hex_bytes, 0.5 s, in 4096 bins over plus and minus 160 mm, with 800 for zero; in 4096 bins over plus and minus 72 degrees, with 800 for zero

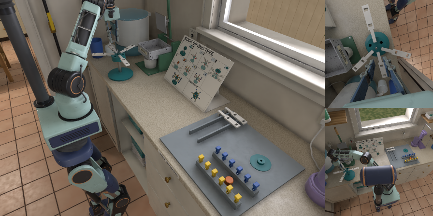R -305 551 1368, 0 100 0, -87 0 -49, 30. Base. Camera 793, 0 63 78, 100 0 0

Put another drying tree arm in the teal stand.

8018017E2800800800C938007FA800
